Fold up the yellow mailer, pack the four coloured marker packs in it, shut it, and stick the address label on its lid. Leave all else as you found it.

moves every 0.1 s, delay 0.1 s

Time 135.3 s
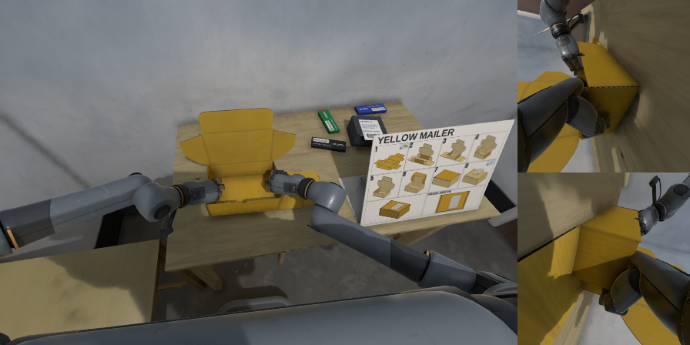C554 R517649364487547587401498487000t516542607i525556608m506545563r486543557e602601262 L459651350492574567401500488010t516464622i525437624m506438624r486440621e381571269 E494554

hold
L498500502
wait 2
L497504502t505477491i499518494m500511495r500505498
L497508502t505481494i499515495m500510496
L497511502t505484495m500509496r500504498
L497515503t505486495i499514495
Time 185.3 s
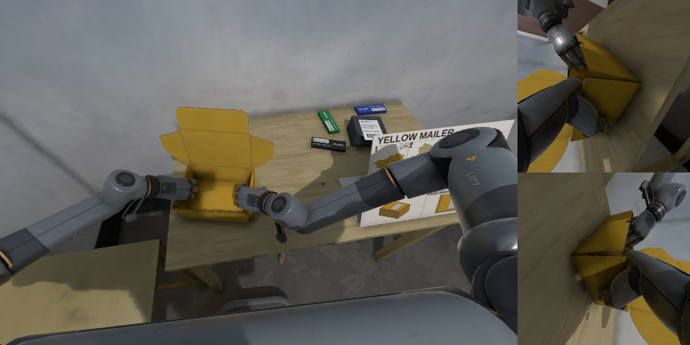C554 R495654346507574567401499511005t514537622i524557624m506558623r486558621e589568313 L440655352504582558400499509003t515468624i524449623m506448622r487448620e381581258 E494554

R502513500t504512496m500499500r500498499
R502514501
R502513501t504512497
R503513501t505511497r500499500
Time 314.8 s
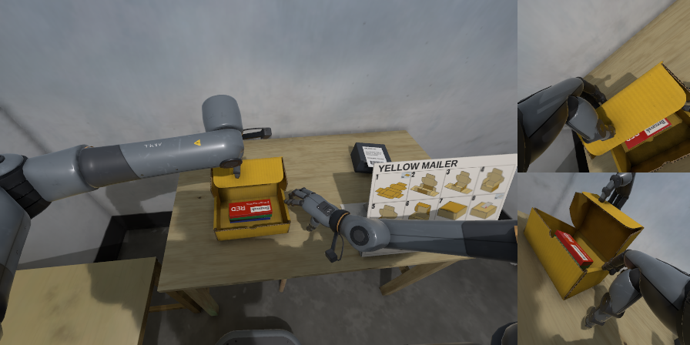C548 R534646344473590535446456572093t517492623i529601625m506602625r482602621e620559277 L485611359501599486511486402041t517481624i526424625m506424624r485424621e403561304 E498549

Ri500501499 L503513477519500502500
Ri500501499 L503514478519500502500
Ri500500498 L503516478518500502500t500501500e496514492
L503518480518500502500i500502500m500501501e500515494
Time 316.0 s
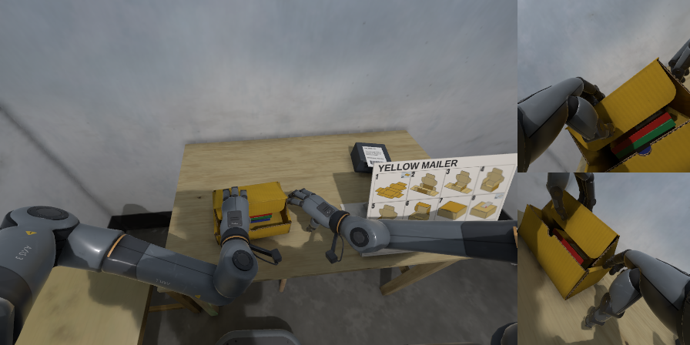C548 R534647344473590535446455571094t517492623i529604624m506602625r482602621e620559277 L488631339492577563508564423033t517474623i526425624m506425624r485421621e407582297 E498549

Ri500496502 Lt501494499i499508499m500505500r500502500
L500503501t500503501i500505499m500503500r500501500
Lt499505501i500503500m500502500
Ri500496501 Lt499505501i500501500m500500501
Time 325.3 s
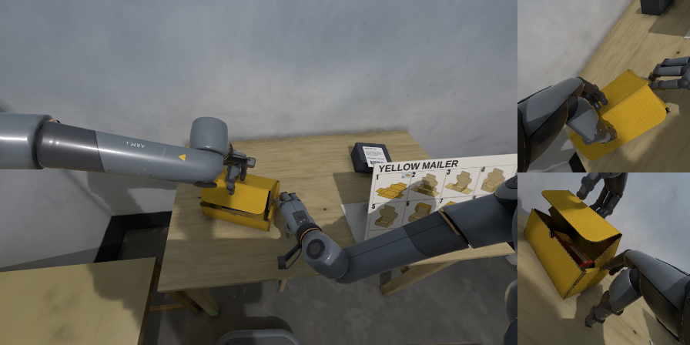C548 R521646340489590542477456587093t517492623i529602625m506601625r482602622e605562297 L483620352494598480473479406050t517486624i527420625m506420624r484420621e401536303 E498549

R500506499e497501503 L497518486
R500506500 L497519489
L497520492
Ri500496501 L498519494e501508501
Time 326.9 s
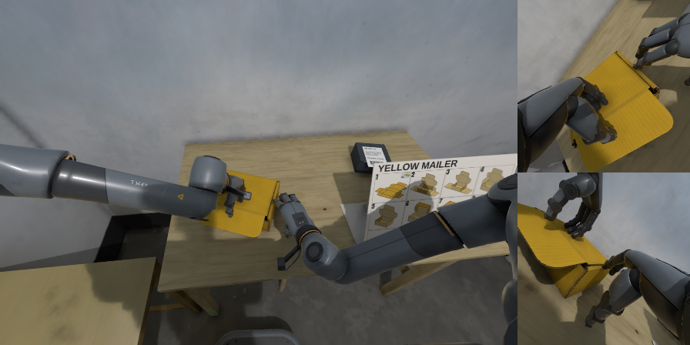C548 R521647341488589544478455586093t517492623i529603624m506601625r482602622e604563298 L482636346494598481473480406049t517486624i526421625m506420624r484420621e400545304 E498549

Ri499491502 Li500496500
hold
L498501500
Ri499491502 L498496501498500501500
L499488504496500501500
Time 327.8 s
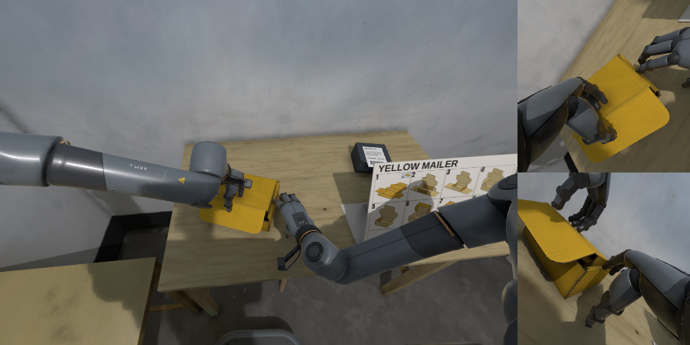C548 R521647341488589544478454586093t517492623i529602625m506601625r482602622e604563298 L482627348492596474473473407051t517486624i527418625m506420624r484420621e402537304 E498549

Ri499490502 L504476513496500501500e508486504
L504477513i500502500e507487503
L504479512
L503483509
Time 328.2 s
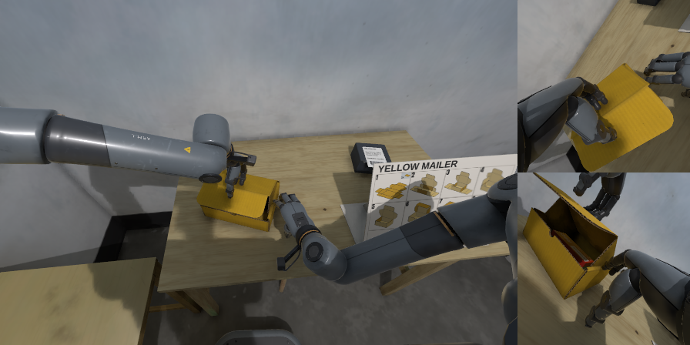C548 R521647341488589544478454586093t517492623i529601625m506601625r482602622e604563298 L484617353491595470474469409050t517486624i527419625m506420624r484420621e405532305 E498549

L501492505
hold
hold
hold
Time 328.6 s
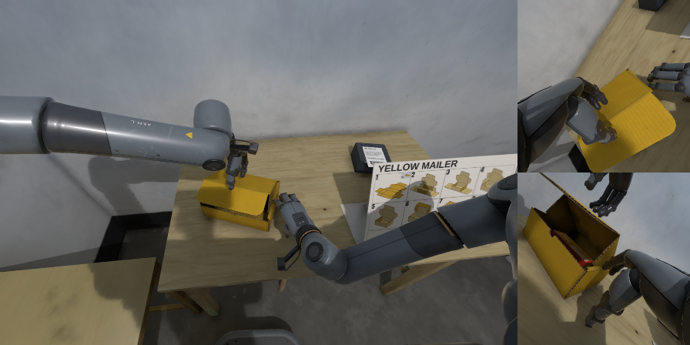C548 R521647341488589544478454586093t517492623i529601625m506601625r482602622e604563298 L484614354491595470473469409050t517486624i527420625m506420624r484420621e405531306 E498549

hold
hold
L499501501
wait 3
R500506499i499492502 L498505496505500498500
R500507499 L496509491511500497500
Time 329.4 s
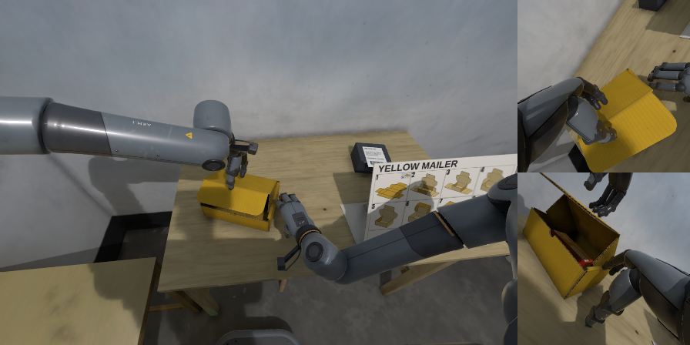C548 R521647341488589544478454586093t517492623i529601625m506601625r482602622e604563298 L484614354491595470473469409050t517486624i527420625m506420624r484420621e405531306 E498549

L496512489514500496500
L496512490514500496500
Ri499490502 L496511492516500495500
L497510494518500495500
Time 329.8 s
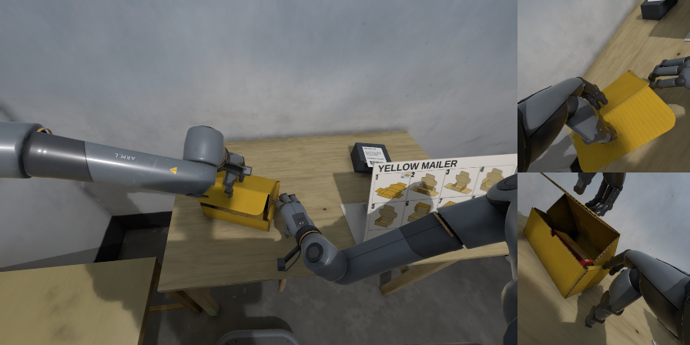C548 R521647341488589544478454586093t517492623i529603624m506601625r482602622e604563298 L482619351497600492472491404050t517486624i527420625m506420624r484420621e396538300 E498549

L498510494518500495500
Ri499490503 L498510495518500495500e489525489
Ri499489503 L499509498516500495500e492521491
L500508500514500495500
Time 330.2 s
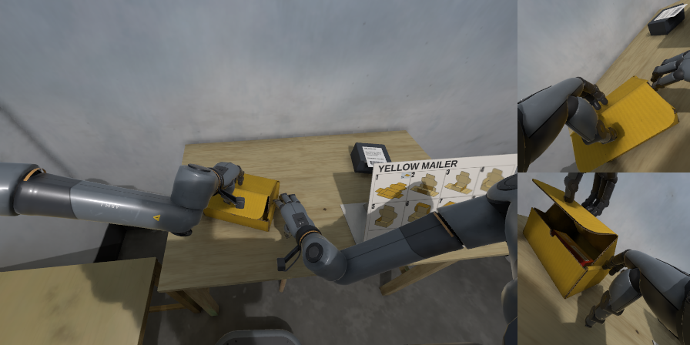C548 R521647341488589544478454586093t517492623i529603625m506601625r482602622e604563298 L482623349504598519473519406050t517487624i527420625m506420624r484420621e391548295 E498549

L500506502512500496500
L500504505511500497500
Ri499489502 L501505506508500498500
L501505507506500498500t500499499
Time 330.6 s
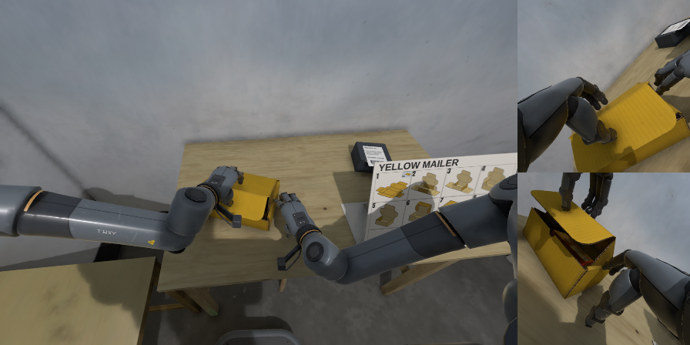C548 R521646341488589545478454586093t517492623i529602625m506601625r482602622e604563298 L483623350510593535474537411051t517488624i527420625m506420624r484420621e390554293 E498549

L501505508504500499500
L501506507503500499500t500497500
L501506506t500497500
L501506504
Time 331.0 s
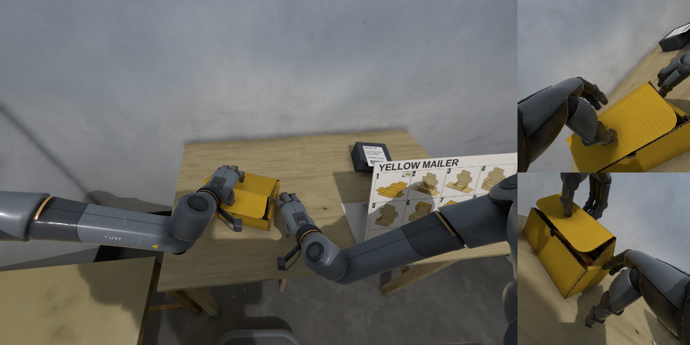C548 R521646341488589544478454586093t517492623i529602625m506601625r482602622e604563298 L483625352511591541475542413052t517488623i527420625m506420624r484420621e390557293 E498549

L501504503t500496500
hold
hold
Lt500496500
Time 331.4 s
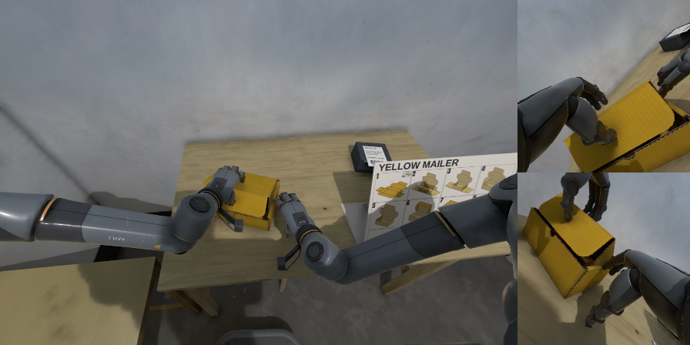C548 R521646341488589545478454586093t517492623i529602625m506601625r482602622e604563298 L483626353512591541475542413051t516488623i527420625m506420624r484420621e391557294 E498549

L500502504497500501500
L501504507489499503500e506487509
L502506508487499504500
L501507504
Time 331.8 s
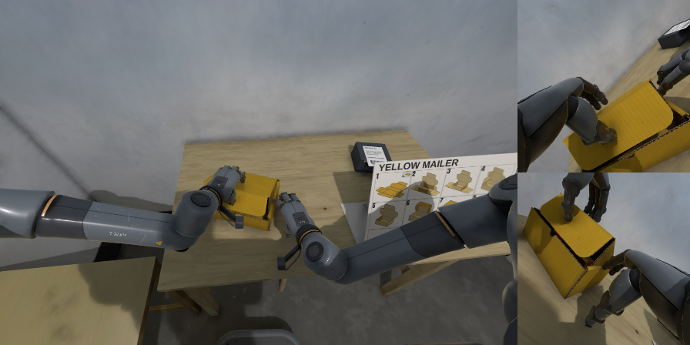C548 R521647341488589544478454586093t517492623i529601625m506601625r482602622e604563298 L484628354509594532474533409051t516487623i527420625m506420624r484420621e393555297 E498549

L499509500501500500500t501496500
L498510497506500498500
L498511497508500497500
L499512497507500498500
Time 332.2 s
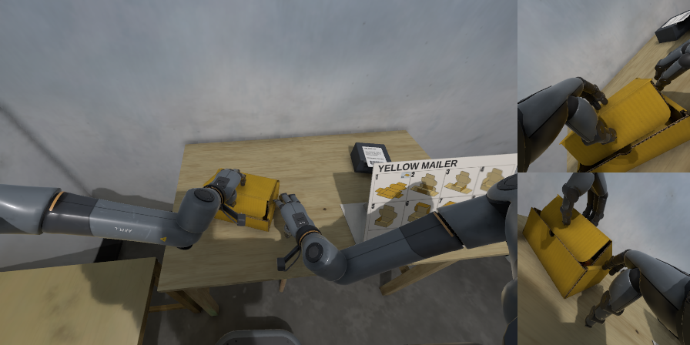C548 R521647341488589544478454586093t517492623i529601625m506601625r482602622e604563298 L483632353509594534474535410050t517486623i527420625m506420624r484420621e392559295 E498549

L499511496506500499500
L498508493505500499500
L497505491501500499500
L497505491494500501500
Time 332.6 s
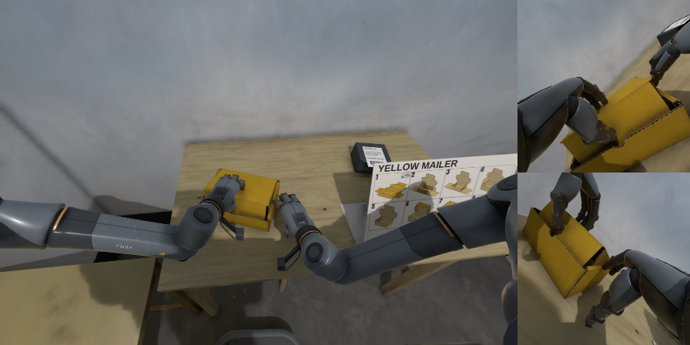C548 R521647341488589544478454586093t517492623i529601625m506601625r482602622e604563298 L483635351511590541475543413050t517485623i527419625m506419625r484420621e391563293 E498549

L497506492488500503500t500501500i500501500e500488504
L498506493486500504500t500503500e502485507
L498507495487500504500e503487507
Ri499490503 L498508497488500503500m500502500
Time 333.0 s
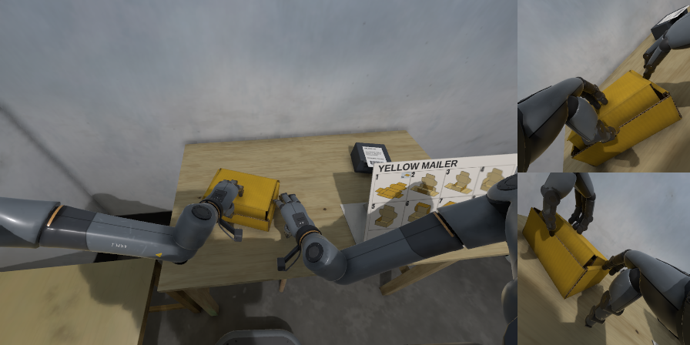C548 R521647341488589544478454586093t517492623i529601625m506601625r482602622e604563298 L481637347507596526474527407050t517485623i527420625m506419625r484420621e392558295 E498549

L499508498491500502500
L499508499495500501500m500503500
L499508499497500501500
L499508500
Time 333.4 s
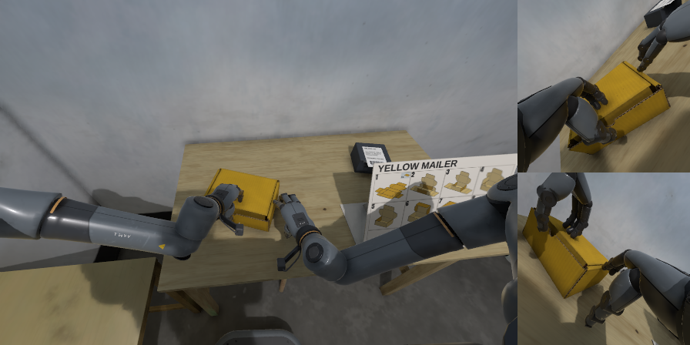C548 R521647341488589545478454586092t517492623i528600625m506601625r482602622e604563298 L481640345504599516473516405050t517486623i527420625m506420625r484420621e393557296 E498549

L500506500
Lm500501500
Ri499492501 Lm500501500
Ri499493501
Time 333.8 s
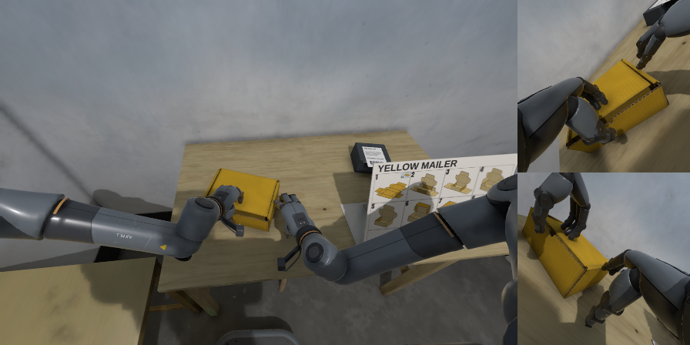C548 R521647341488589545479454586092t517492623i528599626m506601625r482602622e604563298 L481641345504599516473516405050t517486623i527420625m506420624r484420621e393558296 E498549

Ri499494501
Ri500496500
Ri500497500
Ri500498499 L499504501
R498505500i500500498 L500502501m500501501
R498503500i500501498 L500499501
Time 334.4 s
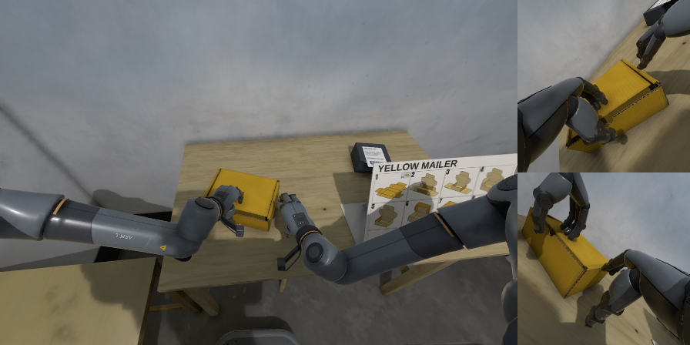C548 R521647341488589544479454586092t517492623i528600625m506601625r482602622e604563298 L481641345504599516473516405050t517486623i527420625m506420624r484420621e393558296 E498549

R498499500 L500496501
R500494500i500498501 L499492501
R503489499i500499501 L500487500m500499500
R504488499i500500501 L500487499
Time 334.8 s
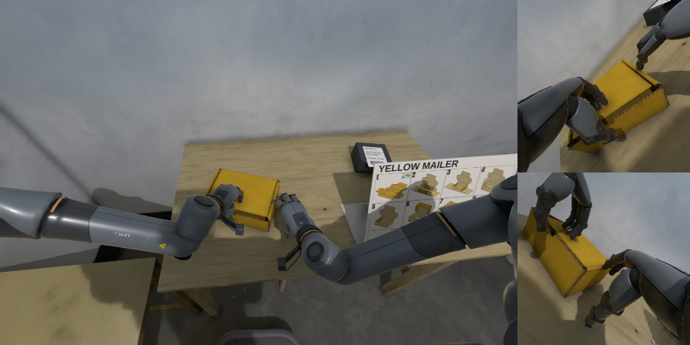C548 R521645340489590543478456587092t517492623i529600624m506601625r482602622e606561297 L481639345504599515473515405049t517486623i527420625m506421625r484420621e393556295 E498549

Ri500501501
R501498500
L500500501
hold
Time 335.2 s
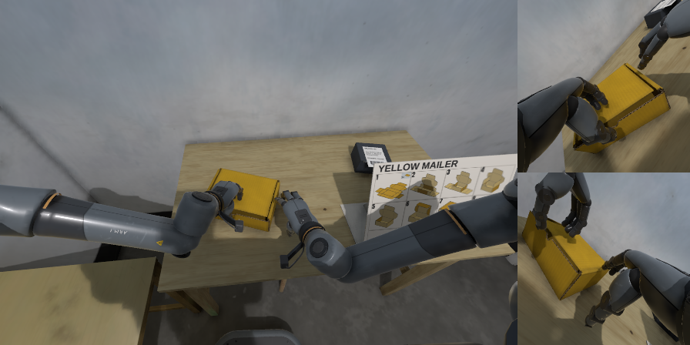C548 R522643340489590542477456587093t517492623i529602625m506601625r482602622e606560296 L481636345504599515473515405050t517486623i527420625m506420625r484420621e392555295 E498549

R502492502t500505500i500496500m500495500r500496499 L499490501501500500500m500501499r500504500
R505475507t500511500i499491500m500490500r501491499e508479496 L495470502503499499500t500493499i500504499m500503499e491480494
R507462511t500512500i499490499m500488500r501489500e513469492 L485461507506498499500t500498500i500502500m500502500r500501500
R508458512499499500500t500510500i499491499m500488500r501488500e513468488 L471472515512497499500t500495500i500503500r500501500
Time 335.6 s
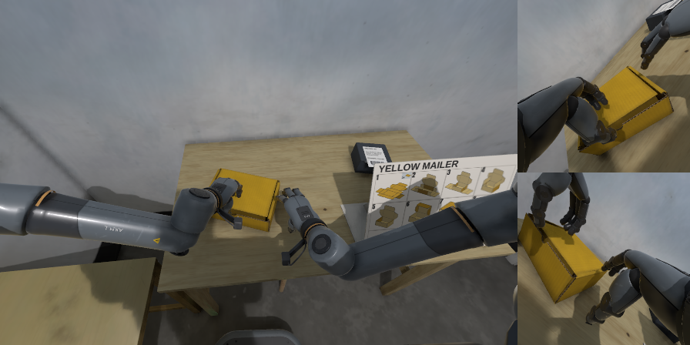C548 R523636342489590542477456587077t517500624i528594625m506594625r483595621e610552294 L479628346505598518474518405045t517483623i526422624m506422624r485423621e389548292 E498549

R507458514498499499500t500511500i499490500m500488500r501488500e513467486 L461485522516495498500t501486498i499508499m500505499r500501500
R505459517497499499500t500513500i499488500m500488500r501488500e509467487 L457492524518494497500t500499500i500501500m500501500
R504459520495499498500t500502500i500498500m500499500r500495500 L456495525519494497500m500501500
R503459522493498498500t500513498i499493499m500497499r500495500 L456496525518495498500t499507501
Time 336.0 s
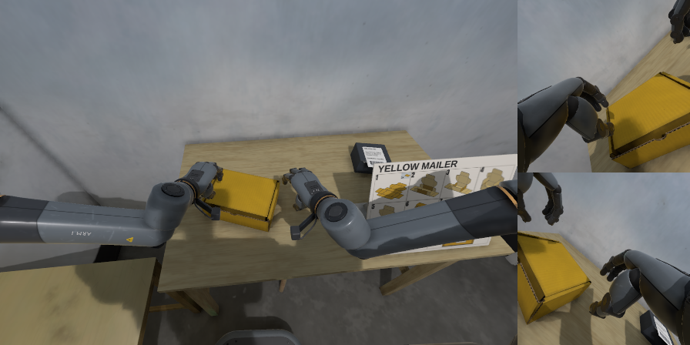C548 R527618348489592539475460588050t517514624i527581625m506579625r484580621e614538289 L463621356505591541482541411035t517477623i526426624m506425624r485424621e381548281 E498549

R501459522492497497500t500501500i500496500m500496500r500497500 L457496524518495498500i500499500
R500459522492497497500t500503500m500495500r500497500 L457497524519494498500e495506489
R499459523492497497500t500508499i500495500m500497500r500498500 L456497525519494497500e497506493
R499460524492498497500t499500500i500499500 L455496525518494497500e499506497
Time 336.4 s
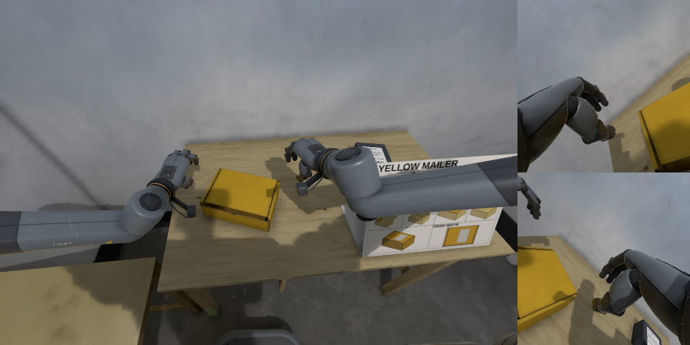C548 R527600358491596527470472591042t517518624i526577625m506576625r485577621e613525286 L445618368504576565491565424041t517482623i526424625m506424624r485424621e378551275 E498549

R500461524491498497500t500498500 L455496525518494498500e500508499
R502462524491498497500i500501500 L456496525518495498500e502512502
R502469519493498498500 L465497520515496498500e503512504
R501484509 L483499510e502506503
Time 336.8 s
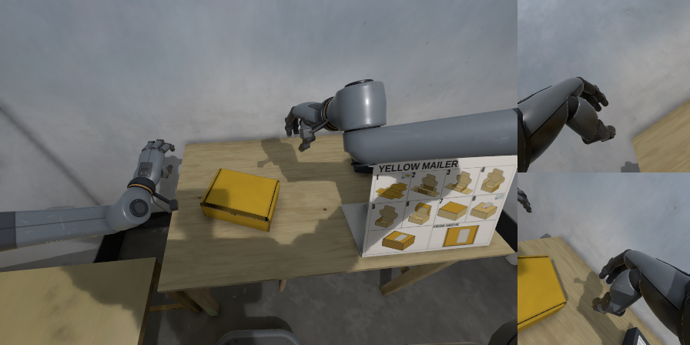C548 R527585367494599516466483593041t517518623i526576625m506576624r485576621e609515286 L428616378501559581498581441041t517482623i526424625m506424624r485424621e379553275 E498549

L496499502502499500500e501501502
hold
hold
hold
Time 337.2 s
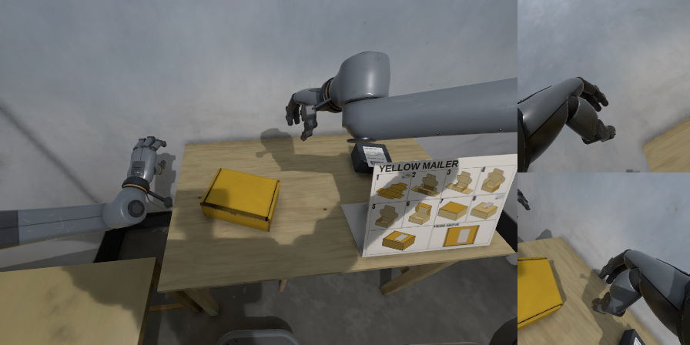C548 R528581369495599513465486593042t517518623i526576625m506576624r485576621e607512286 L423615381500553585500585447041t517482623i526424625m506424624r485424621e379555276 E498549

hold
R499501500
R499500500 L501500500
hold
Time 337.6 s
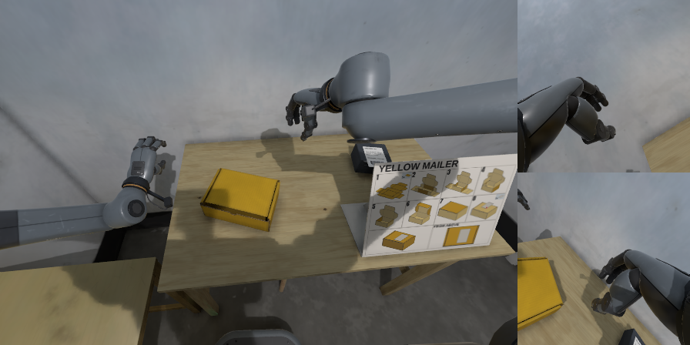C548 R528581369495599513465486593042t517518623i526576625m506576624r485576621e607512286 L423616381500553585500585447041t517482623i526424625m506424624r485424621e379555276 E498549

hold
hold
hold
B500500495
B501500487
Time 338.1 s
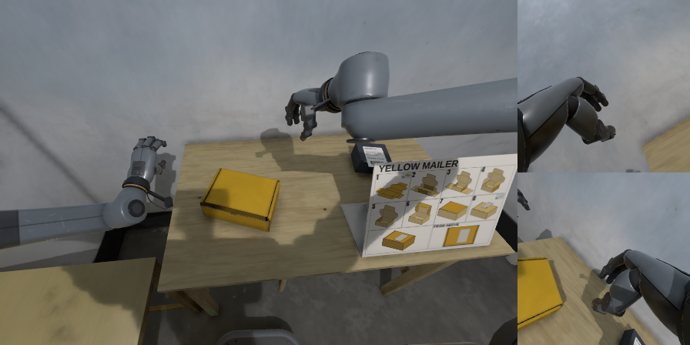C548 R527581369495599513465486593042t517518623i526576625m506576624r485576621e607512286 L423616381500553585500585447041t517482623i526424625m506424624r485424621e379555276 E498549

B503500475
R502501500 L502500501 B504500464
B505500454
B505500446
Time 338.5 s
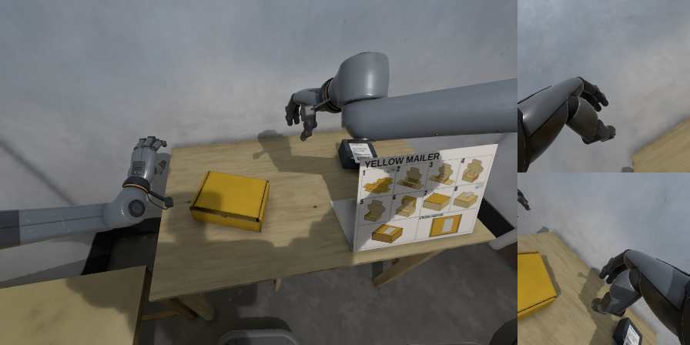C548 R528581369495599513465486593042t517518623i526576625m506576624r485576621e607512286 L424616381500553585500585447041t517482623i526424625m506424624r485424621e379555276 E498549

L501499500 B506500439
R501499499 L501499500 B507500433
B508499427
R501500500 B508499422
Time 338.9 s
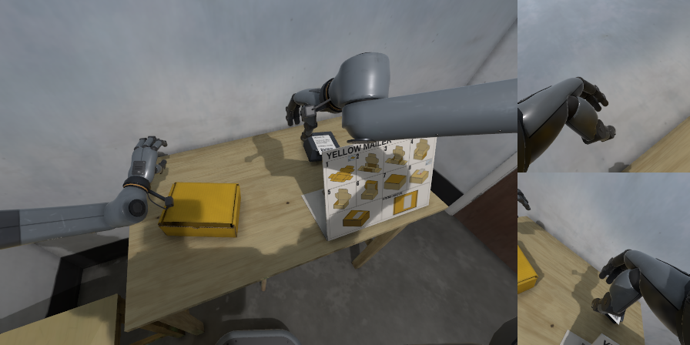C548 R528581369495599513465486593042t517518623i526576625m506576624r485576621e608512286 L424615381500553585500585447041t517482623i526424625m506424624r485424621e380555276 E498549

B508499420
B508499419
L501499499 B508499420
B508499421
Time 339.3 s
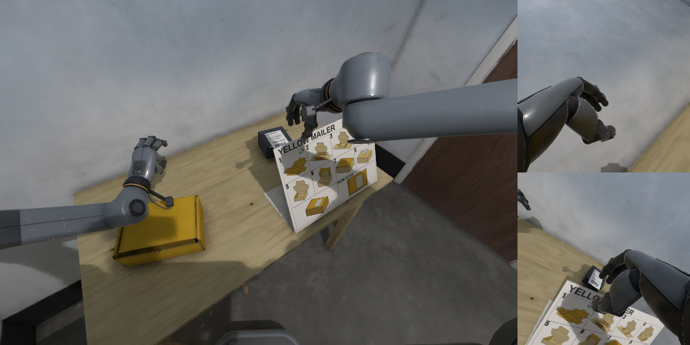C548 R528581369495599513465486593042t517518623i526576625m506576624r485576621e607512285 L424615381500553584500584447041t517482623i526424625m506424624r485424621e379555276 E498549

B508499425
B508499430
B507499436
B506500442
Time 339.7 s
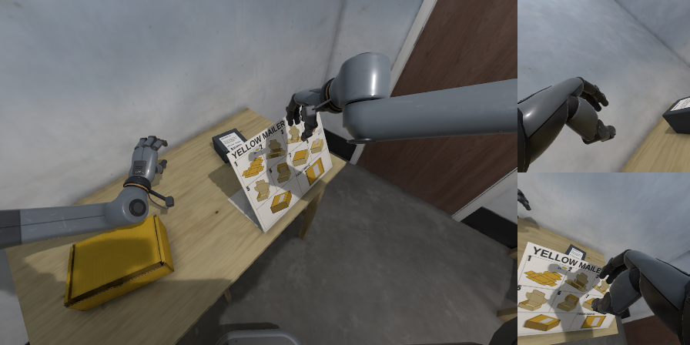C548 R528581369495599513465486593042t517518623i526576625m506576624r485576621e607512285 L424616381500554584500584446041t517482623i526424625m506424624r485424621e379555276 E498549

L499500499 B505500451
B504500460
L499500499 B503500470
R498500500 L498500499 B502500480
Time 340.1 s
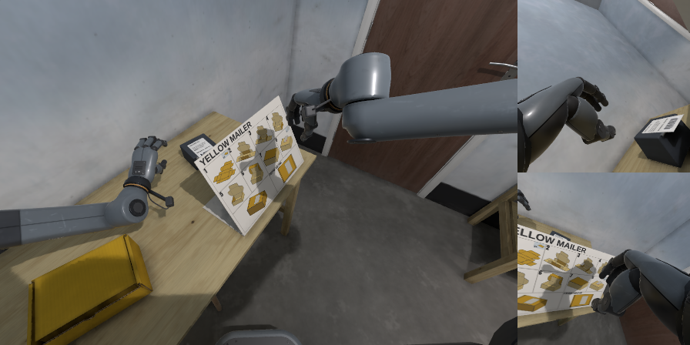C548 R528581369495599513465486593042t517518623i526576625m506576624r485576621e607512285 L424616381500553584500584447041t517482623i526424625m506424624r485424621e379555276 E498549

B501500490
R498499500 L498500499
hold
hold
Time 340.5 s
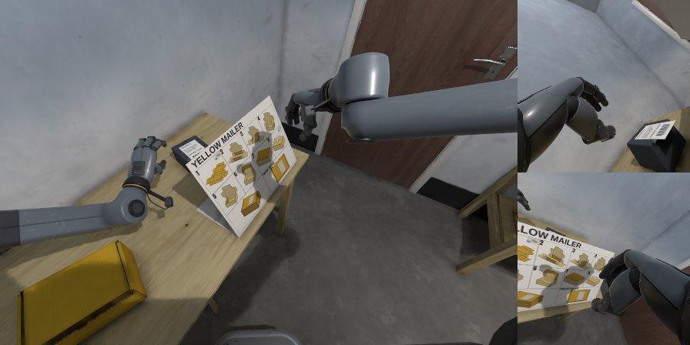C548 R527581369495599513465486593042t517518623i526576625m506576624r485576621e607512286 L423616381500553585500585447041t517482623i526424625m506424624r485424621e379555276 E498549

hold
hold
L512513506
L524527511500499500500
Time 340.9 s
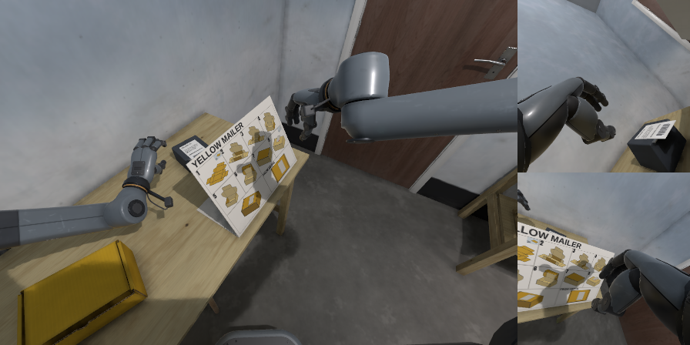C548 R527581369495599513465486593042t517518623i526576625m506576624r485576621e607512286 L425618382500553585500585447041t517482623i526424625m506424624r485424621e380557278 E498549

L529533514500498500500
L528532515500498500500
L527531514e525529521
L525532514500499500500e528528520
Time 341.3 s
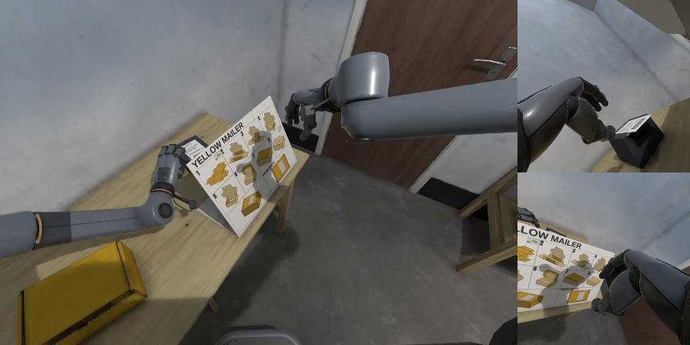C548 R527581369495599513465486593042t517518623i526576625m506576624r485576621e607512286 L437632388498553585501585447041t517482623i526424625m506424624r485424621e390571287 E498549

L518533518e530528518
L510533520500499500500e529526514
L504521513e519516508
L501507504
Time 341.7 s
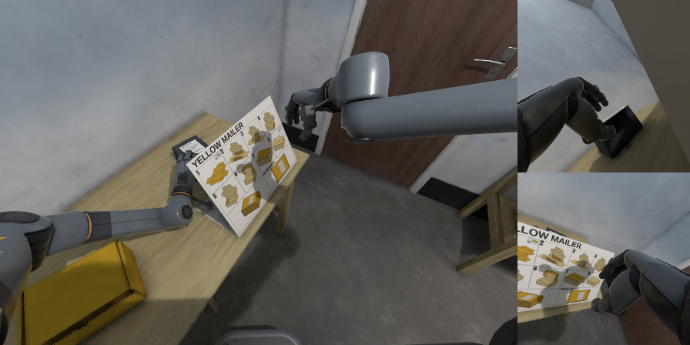C548 R527581369495599513465486593042t517518623i526576625m506576624r485576621e607512286 L443644395497553585502585447041t517482623i526424625m506424624r485424621e401581292 E498549

hold
hold
hold
L499500509
